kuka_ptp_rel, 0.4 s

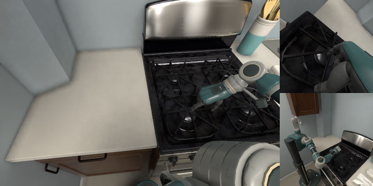R joints 113 126 -118 110 113 -79 -81, 239 -432 44, 2 4 -100, 43 90 4, 57, tips 14 -2 125, 14 95 125, 6 45 63, -10 43 56, -22 42 51. Torso joints 755. Base. Head -31 52. Camera 115 -45 555, 53 -31 -79, -51 -86 0

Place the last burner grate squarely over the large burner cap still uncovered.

PTP_REL {A1 -0.07, A2 -0.18, A3 -0.92, A4 -0.27, A5 -0.51, A6 0.72, A7 -0.37}
GRIP(56.9)
SET_thumb({thumb_x -2.4, thumb_y -50.6, thumb_z 5.8})
SET_index({index_x -4.5, index_y 49.4, index_z 7.4})
